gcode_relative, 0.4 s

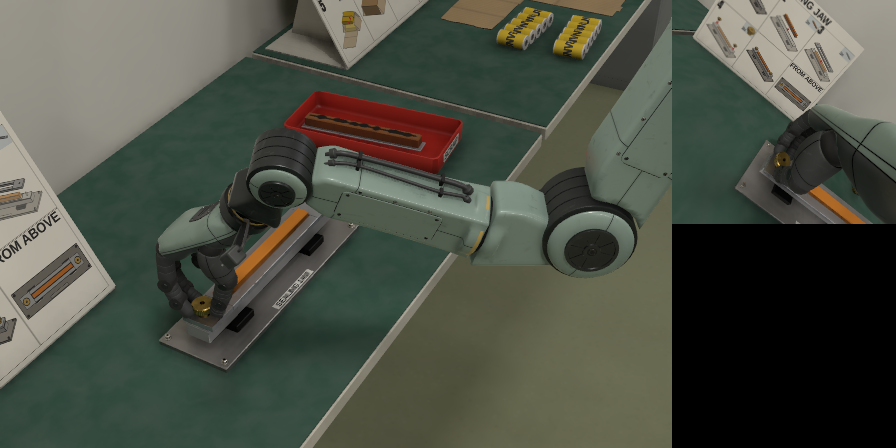R 539 403 919, 0 0 -100, 93 36 0, 17, tips 16 38 148, 32 72 149, 8 75 150, -14 51 67. Camera -263 870 1737, 60 -52 -61, -68 -74 -4

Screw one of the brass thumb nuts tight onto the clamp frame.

G91 G1 X0.4 Y1.0 Z-0.1 A0.1 B-0.1 C-1.6 S1.9
M100 (thumb) 1.9 0.9 -0.9
